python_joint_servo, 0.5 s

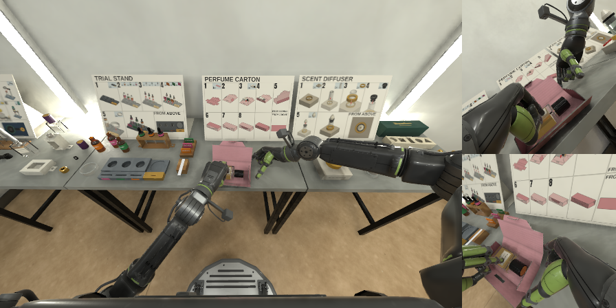R joints 83 51 -106 101 95 -27 54, 483 -95 44, -29 66 -69, 95 14 -26, 71, tips 15 -12 123, 15 105 124, 6 43 74, -10 40 66, -22 39 60. L joints 2 16 -35 121 -14 -38 28, 460 14 41, 61 -27 -74, -68 30 -67, 0, tips 21 -44 80, 17 -49 125, 6 -43 75, -10 -40 66, -22 -39 60. Torso joints 330. Base. Camera 99 -2 538, 68 0 -74, 0 -100 0
right.servo_j([1.453, 0.890, -1.842, 1.759, 1.665, -0.465, 0.944])
right.gripper.move(0.071)
right.move_thumb(0.015, -0.012, 0.123)
right.move_index(0.015, 0.105, 0.124)
right.move_middle(0.006, 0.043, 0.074)
right.move_ring(-0.010, 0.040, 0.066)
right.move_little(-0.022, 0.039, 0.060)
left.servo_j([0.029, 0.274, -0.613, 2.118, -0.253, -0.660, 0.481])
left.gripper.move(0.000)
left.move_thumb(0.021, -0.044, 0.080)
left.move_index(0.017, -0.049, 0.125)
left.move_middle(0.006, -0.043, 0.075)
left.move_ring(-0.010, -0.040, 0.066)
left.move_little(-0.022, -0.039, 0.060)
torso.move(0.330)
base.move(0.000, 0.000, 0.000)

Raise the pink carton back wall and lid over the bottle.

right.servo_j([1.457, 0.920, -1.880, 1.862, 1.492, -0.432, 1.119])
right.gripper.move(0.072)
right.move_index(0.016, 0.105, 0.124)
right.move_little(-0.021, 0.039, 0.060)
left.servo_j([0.026, 0.276, -0.615, 2.099, -0.250, -0.659, 0.481])
left.move_index(0.019, -0.037, 0.120)
